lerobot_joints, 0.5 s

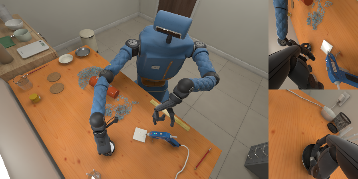R joints 102 35 -70 42 78 -66 -8, 797 -388 5, -11 -2 -99, 97 21 -11, 1, tips 17 33 108, 25 58 109, 6 44 68, -13 40 60. L joints 111 0 -65 66 68 -71 -59, 721 -96 171, 74 5 -67, 19 94 28, 46, tips 17 -4 123, 27 -88 125, 6 -44 74, -13 -40 66. Torso joints 125. Camera 958 -276 789, -59 5 -81, 1 100 5
{"right_j1.pos": 102.3, "right_j2.pos": 35.4, "right_j3.pos": -69.7, "right_j4.pos": 41.6, "right_j5.pos": 78.5, "right_j6.pos": -66.3, "right_j7.pos": -8.5, "right_grip.pos": 1, "right_thumb_x.pos": 16.5, "right_thumb_y.pos": 33.2, "right_thumb_z.pos": 108.0, "right_index_x.pos": 24.9, "right_index_y.pos": 57.6, "right_index_z.pos": 109.4, "right_middle_x.pos": 5.6, "right_middle_y.pos": 43.9, "right_middle_z.pos": 68.4, "right_ring_x.pos": -13.2, "right_ring_y.pos": 40.3, "right_ring_z.pos": 60.4, "left_j1.pos": 110.5, "left_j2.pos": -0.3, "left_j3.pos": -64.6, "left_j4.pos": 66.0, "left_j5.pos": 67.9, "left_j6.pos": -70.5, "left_j7.pos": -58.9, "left_grip.pos": 48, "left_thumb_x.pos": 16.8, "left_thumb_y.pos": -3.6, "left_thumb_z.pos": 123.1, "left_index_x.pos": 27.4, "left_index_y.pos": -88.4, "left_index_z.pos": 124.8, "left_middle_x.pos": 5.6, "left_middle_y.pos": -43.8, "left_middle_z.pos": 74.5, "left_ring_x.pos": -13.1, "left_ring_y.pos": -40.1, "left_ring_z.pos": 66.5, "t1.pos": 125.2}

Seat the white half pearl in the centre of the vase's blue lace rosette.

{"right_j1.pos": 103.6, "right_j2.pos": 43.4, "right_j3.pos": -72.8, "right_j4.pos": 54.6, "right_j5.pos": 80.2, "right_j6.pos": -68.0, "right_j7.pos": -2.6, "right_grip.pos": 0, "right_thumb_x.pos": 18.0, "right_thumb_y.pos": 40.9, "right_thumb_z.pos": 104.8, "right_index_x.pos": 23.9, "right_index_y.pos": 50.9, "right_index_z.pos": 106.1, "right_middle_x.pos": 5.6, "right_middle_y.pos": 43.9, "right_middle_z.pos": 64.3, "right_ring_x.pos": -13.3, "right_ring_y.pos": 41.3, "right_ring_z.pos": 57.2, "left_j1.pos": 110.7, "left_j2.pos": -0.2, "left_j3.pos": -64.5, "left_j4.pos": 66.2, "left_j5.pos": 67.9, "left_j6.pos": -70.7, "left_j7.pos": -58.8, "left_grip.pos": 48, "left_thumb_x.pos": 16.8, "left_thumb_y.pos": -3.3, "left_thumb_z.pos": 123.2, "left_index_x.pos": 27.5, "left_index_y.pos": -88.2, "left_index_z.pos": 124.8, "left_middle_x.pos": 5.6, "left_middle_y.pos": -43.8, "left_middle_z.pos": 74.3, "left_ring_x.pos": -13.2, "left_ring_y.pos": -40.1, "left_ring_z.pos": 66.2, "t1.pos": 124.3}
